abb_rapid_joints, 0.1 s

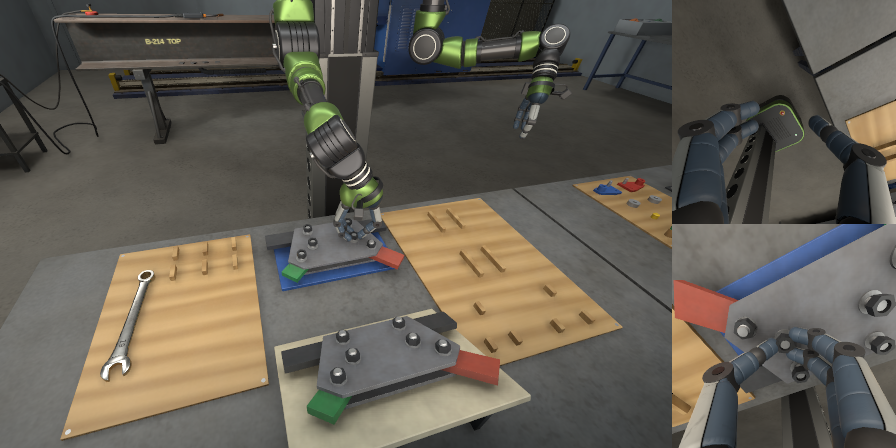R joints 1 16 64 38 -71 99, 568 -167 54, -3 -4 -100, -33 -94 5, 8, tips 0 -14 144, 12 14 145, -12 9 145. L joints 52 -6 108 40 -97 101, 349 453 164, -1 0 -100, 83 -56 0, 55, tips 0 37 146, 12 -35 146, -12 -36 146. Torso joints 843. Base. Camera 1085 -387 537, -73 25 -63, 29 96 4
T_ROB_R: MoveAbsJ [0.7,16.2,63.5,37.7,-71.3,99.2], vmax, fine, tool0;
T_ROB_R: g_MoveTo 8.3;
T_ROB_R: Set_thumb [0.0,-13.9,143.9];
T_ROB_R: Set_index [11.5,14.0,145.4];
T_ROB_R: Set_middle [-11.5,9.0,144.7];
T_ROB_L: MoveAbsJ [52.2,-5.7,108.0,40.1,-97.5,100.7], vmax, fine, tool0;
T_ROB_L: g_MoveTo 55.0;
T_ROB_L: Set_thumb [0.0,36.6,145.7];
T_ROB_L: Set_index [11.5,-35.0,146.2];
T_ROB_L: Set_middle [-11.5,-36.2,146.4];
Set_torso [842.8];
Set_base [0.0,0.0,0.0];

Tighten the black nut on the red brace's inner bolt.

T_ROB_R: MoveAbsJ [-2.1,10.2,71.8,25.5,-51.3,136.2], vmax, fine, tool0;
T_ROB_R: g_MoveTo 0.0;
T_ROB_R: Set_thumb [0.0,6.2,133.9];
T_ROB_R: Set_index [11.5,-1.9,138.4];
T_ROB_R: Set_middle [-11.5,-1.0,139.7];
T_ROB_L: MoveAbsJ [52.2,-5.7,108.1,40.1,-97.4,100.7], vmax, fine, tool0;
T_ROB_L: g_MoveTo 55.5;
T_ROB_L: Set_index [11.5,-35.3,146.2];
T_ROB_L: Set_middle [-11.5,-36.3,146.4];
Set_base [-0.1,0.0,0.0];
